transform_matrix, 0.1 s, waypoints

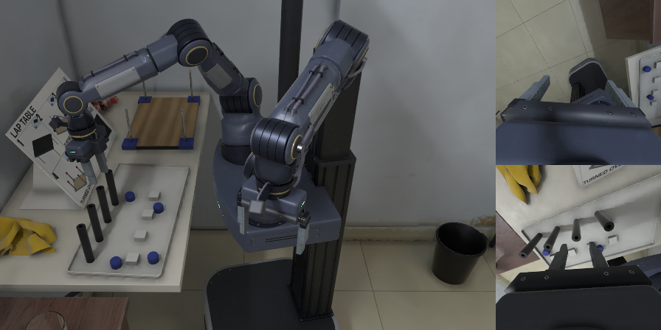R 492 35 170, -9 4 -99, -50 -87 1, 42. L 124 450 267, 0 0 -100, 78 -62 0, 110. Base. Camera 303 1082 918, -16 -79 -59, -98 20 0
right matrix: 0.862 -0.499 -0.092 0.492 -0.497 -0.867 0.045 0.035 -0.102 0.007 -0.995 0.170; gripper: 0.042
left matrix: 0.623 0.783 0.004 0.124 0.783 -0.623 -0.002 0.450 0.001 0.004 -1.000 0.267; gripper: 0.110
base: 0.000 0.000 0.000

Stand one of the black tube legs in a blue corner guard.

right matrix: 0.869 -0.486 -0.089 0.495 -0.484 -0.874 0.046 0.038 -0.100 0.003 -0.995 0.146
left matrix: 0.625 0.780 0.002 0.124 0.780 -0.625 -0.001 0.448 0.000 0.002 -1.000 0.268
base: 0.001 0.000 0.000
